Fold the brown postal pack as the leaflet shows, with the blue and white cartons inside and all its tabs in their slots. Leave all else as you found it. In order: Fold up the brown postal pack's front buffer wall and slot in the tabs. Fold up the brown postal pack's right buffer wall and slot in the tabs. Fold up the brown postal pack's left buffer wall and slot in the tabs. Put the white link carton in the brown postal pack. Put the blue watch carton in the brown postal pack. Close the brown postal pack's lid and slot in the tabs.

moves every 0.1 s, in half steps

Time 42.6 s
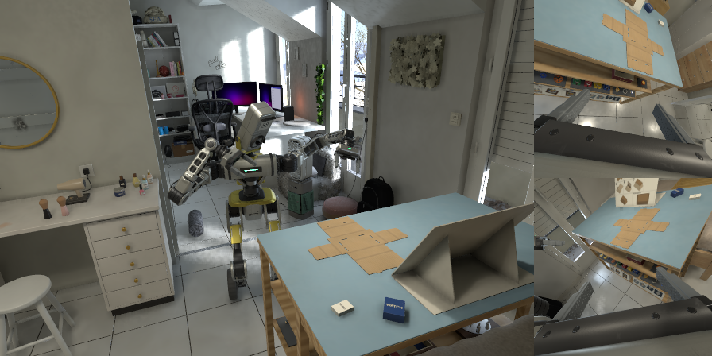C521 R473626611580553471458515411110e384652611 L593644646486565426407465487110e571633748

hold
R500496500 L500496500
R500488500e500488500 L500488500e500488500
R500478500e500478500 L500478500e500476500
R500468500e500466500 L500468500e500466500
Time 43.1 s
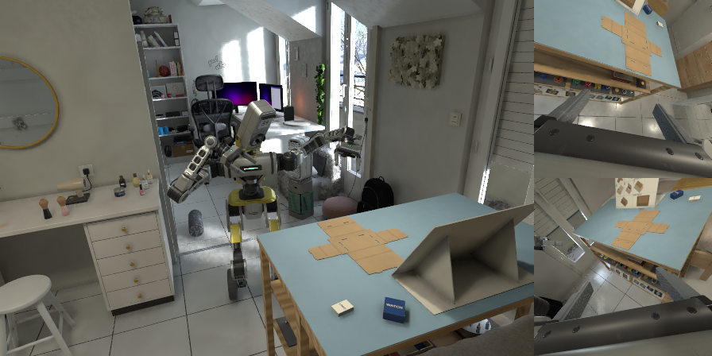C521 R473622611580553471458515411110e384649611 L593641646486565426407465487110e571630748

R500458500e501458499 L500458500e501462499
R500450500e503452497 L500452500e501458499
R500452500e501454499 L500454500e501458499
R500458500e500458500 L500458500e500458500
R500462500e500460500 L500460500e500460500
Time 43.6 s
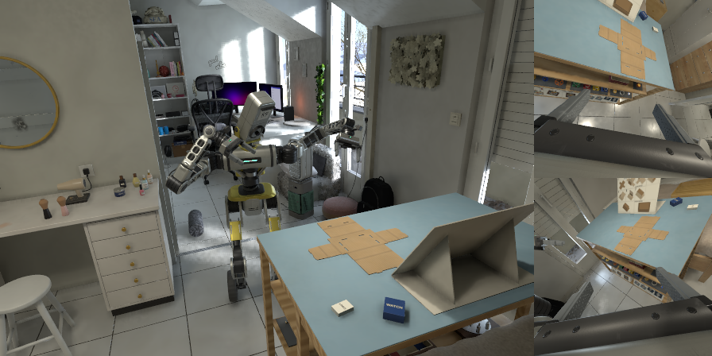C521 R473610611580553471458515411110e385637610 L593628646486566426407465487110e571619748

R500464500e500464500 L500462500e500462500
R500462500e500462500 L500460500e500462500
R500462500e500462500 L500462500e500462500
R500462500e500462500 L500464500e500462500
R500462500e500462500 L500462500e500462500
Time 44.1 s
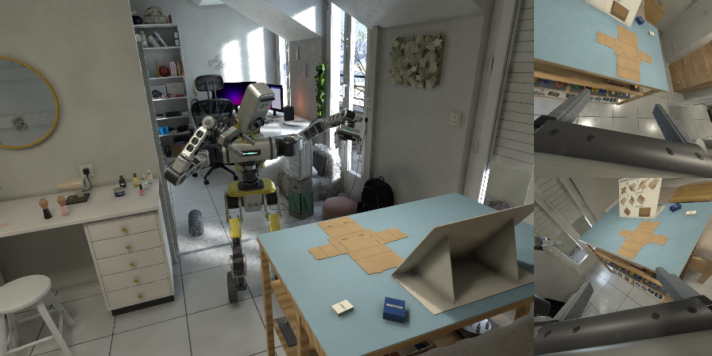C521 R473600611580553471458515411110e385627610 L593618646486566426407465487110e571609748

R500462500e500462500 L500462500e500462500
R500462500e500462500 L500462500e500462500
R500462500e500462500 L500462500e500462500
R500462500e500462500 L500462500e500462500
R500464500e500464500 L500464500e500462500
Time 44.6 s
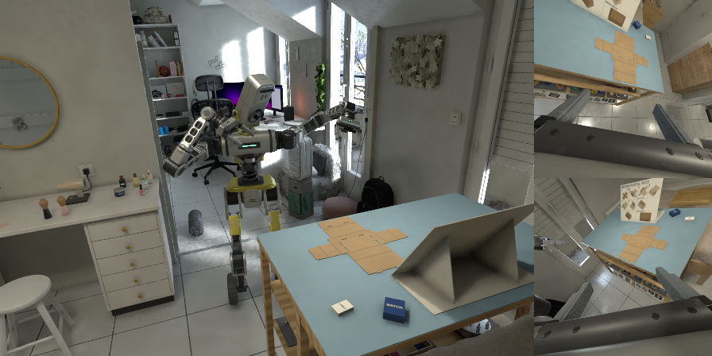C521 R473589611580553471458515411110e385616610 L593607646486565426407465487110e571598748

R500464500e500464500 L500464500e500462500
R500462500e500462500 L500464500e500462500
R500462500e499462501 L500462500e500462500
R500466500e499466501 L500466500e499462501
R500476500e496474501 L500476500e499468501
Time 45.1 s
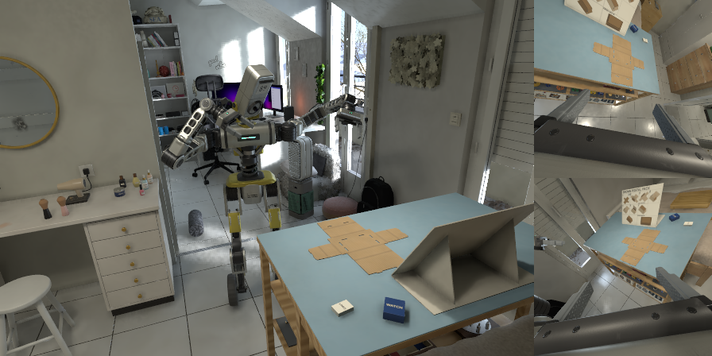C521 R473579611580553471458515411110e385606610 L593598646486565426407465487110e571588748

R500488500 L500488500e499482501
hold
hold
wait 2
E497501
E479504
